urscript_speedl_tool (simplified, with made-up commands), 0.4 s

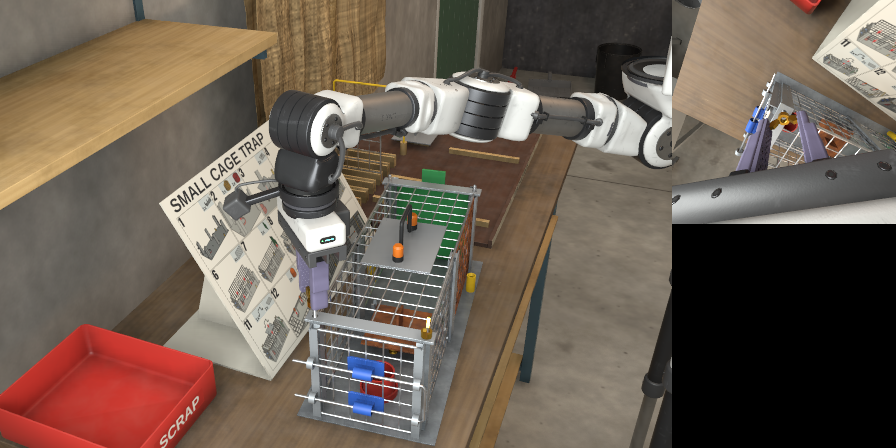R -40 534 740, 0 100 0, -38 0 93, 31. Base. Camera 732, -1 51 86, 100 2 0

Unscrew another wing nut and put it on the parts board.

speedl(in_tool([-0.015, 0.016, -0.035, 0.00, 0.00, 0.04]), a=5)
rq_move(255)
set_base([0.000, 0.000, 0.000])
